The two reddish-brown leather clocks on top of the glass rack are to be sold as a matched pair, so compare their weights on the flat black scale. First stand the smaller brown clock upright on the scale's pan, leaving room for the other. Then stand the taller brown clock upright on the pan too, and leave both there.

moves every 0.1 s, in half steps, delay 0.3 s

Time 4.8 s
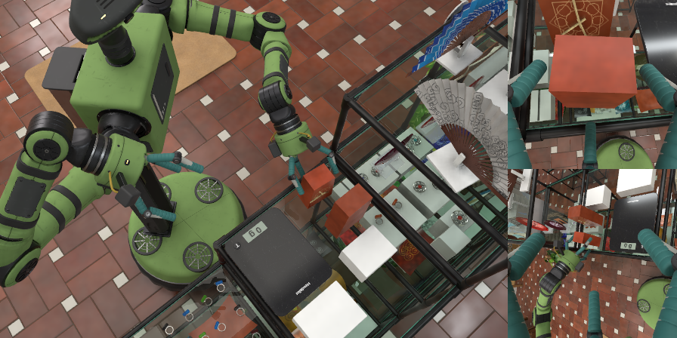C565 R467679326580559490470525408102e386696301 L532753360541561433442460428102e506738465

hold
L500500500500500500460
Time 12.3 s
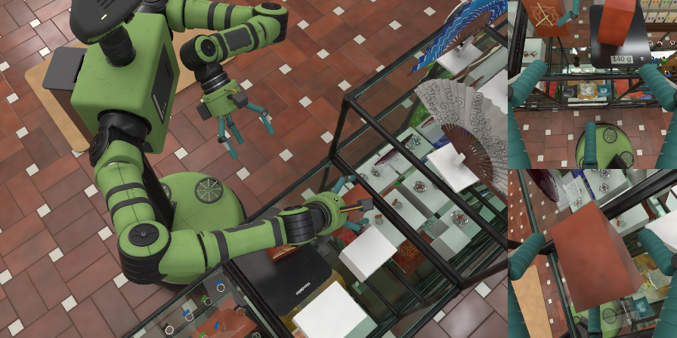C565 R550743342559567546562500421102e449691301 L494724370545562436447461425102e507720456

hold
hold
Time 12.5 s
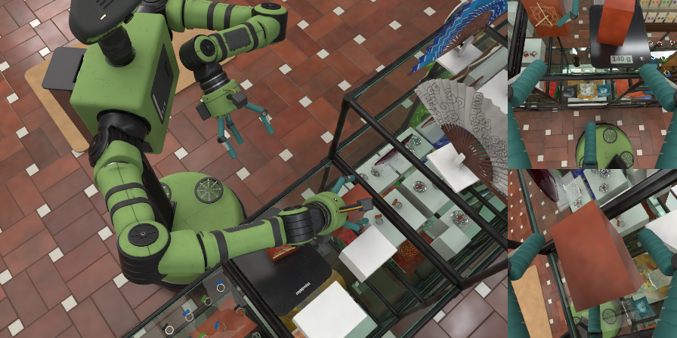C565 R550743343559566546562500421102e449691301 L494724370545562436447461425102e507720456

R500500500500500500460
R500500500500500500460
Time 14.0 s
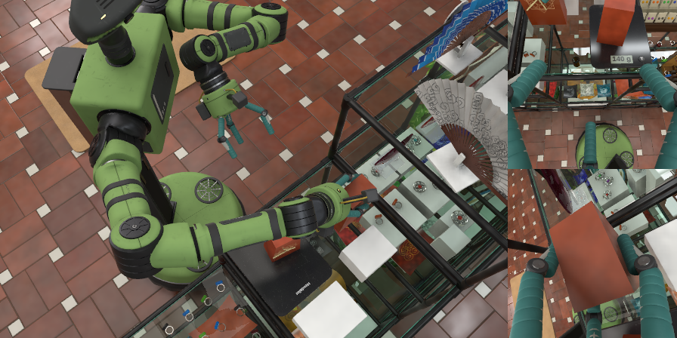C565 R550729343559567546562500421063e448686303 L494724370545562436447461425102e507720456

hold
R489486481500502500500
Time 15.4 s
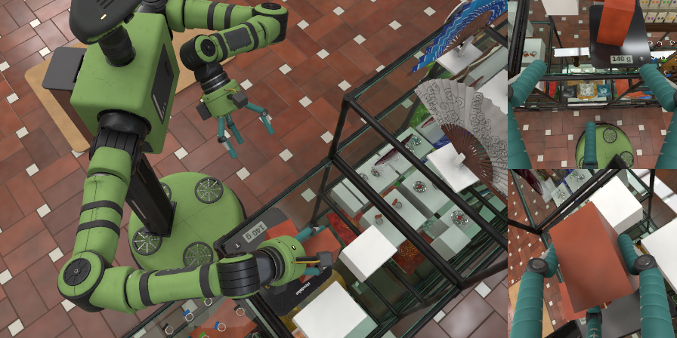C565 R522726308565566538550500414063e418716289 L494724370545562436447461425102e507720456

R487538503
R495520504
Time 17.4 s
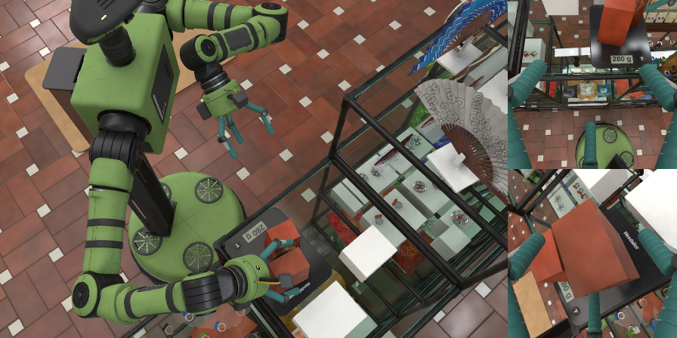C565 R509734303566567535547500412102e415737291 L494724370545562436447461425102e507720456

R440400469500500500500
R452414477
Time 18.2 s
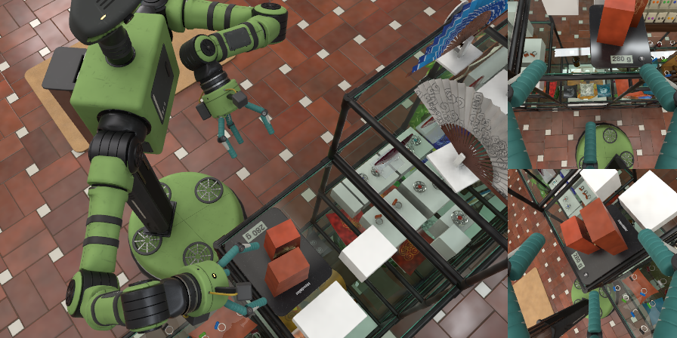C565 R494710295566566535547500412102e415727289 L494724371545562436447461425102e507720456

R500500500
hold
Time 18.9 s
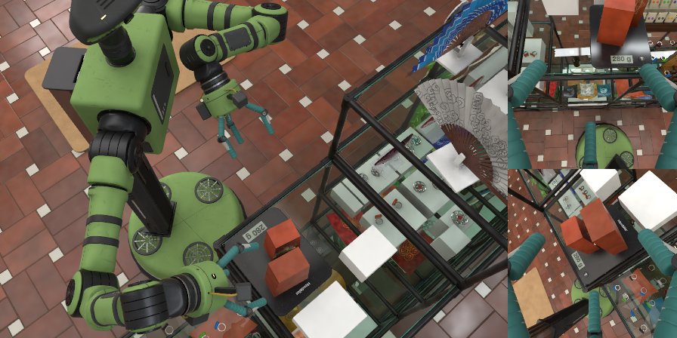C565 R494710295566566535547500412102e415727289 L494724370545562436447461425102e507720456

done
